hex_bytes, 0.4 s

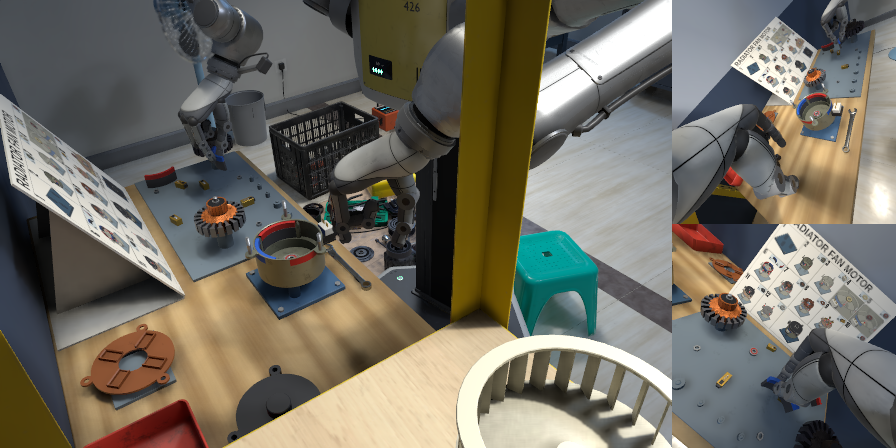R -277 464 949, 1 100 0, -77 0 -64, 0, tips 17 42 134, 18 57 136, 7 49 68, -11 47 60. L 11 387 539, 0 100 0, 98 0 -19, 31, tips 13 -18 134, 16 -83 135, 7 -47 80, -11 -44 71. Base. Camera 553, -5 56 82, 100 8 0

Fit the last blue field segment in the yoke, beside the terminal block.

9497FA6E07E57F9A8DFF88008008008008008008008008008008008007FE803801800800800B46800800800800800800800800800800800800800800800
